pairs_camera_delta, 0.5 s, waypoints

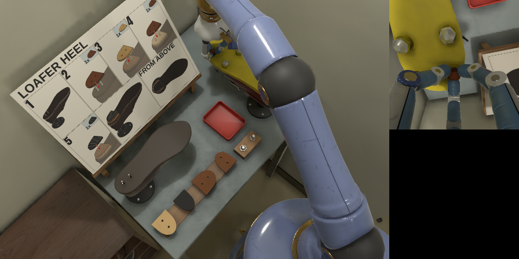R 50 -226 1024, 6 41 91, -99 10 2, 12, tips 0 -14 146, 12 8 147, -13 7 146. Base. Camera 1008, -5 -40 -92

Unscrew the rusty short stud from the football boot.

position x=+1 y=+0 z=-1 rotation rx=-2.4 ry=-17.9 rz=-41.3 grip=-12 thumb thumb_x=+0 thumb_y=+8 thumb_z=-4 index index_x=-10 index_y=-8 index_z=-6 middle middle_x=+10 middle_y=-4 middle_z=-5 | base forward=+0 left=+0 turn_left=+0.0
